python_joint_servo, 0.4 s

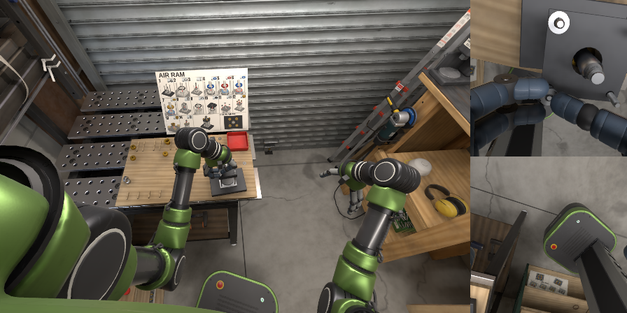R joints 8 5 120 31 -97 139, 500 -225 181, 0 0 -100, -71 -70 0, 126, tips 0 -75 146, 12 74 147, -12 74 147. L joints 5 0 121 36 -100 127, 464 190 151, 0 0 -100, 48 -88 -1, 2, tips 0 10 129, 12 -9 131, -12 -9 130. Torso joints 816. Base. Camera 102 20 859, 53 16 -83, 29 -96 0
right.servo_j([0.144, 0.088, 2.101, 0.544, -1.699, 2.425])
right.gripper.move(0.126)
right.move_thumb(0.000, -0.075, 0.146)
right.move_index(0.012, 0.074, 0.147)
right.move_middle(-0.012, 0.074, 0.147)
left.servo_j([0.087, -0.003, 2.112, 0.636, -1.743, 2.221])
left.gripper.move(0.002)
left.move_thumb(0.000, 0.010, 0.129)
left.move_index(0.012, -0.009, 0.131)
left.move_middle(-0.012, -0.009, 0.130)
torso.move(0.816)
base.move(0.000, 0.000, 0.000)

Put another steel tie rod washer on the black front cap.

left.servo_j([0.088, -0.003, 2.113, 0.636, -1.744, 2.220])
left.gripper.move(0.008)
left.move_thumb(0.000, 0.014, 0.129)
left.move_index(0.012, -0.013, 0.131)
left.move_middle(-0.012, -0.012, 0.131)
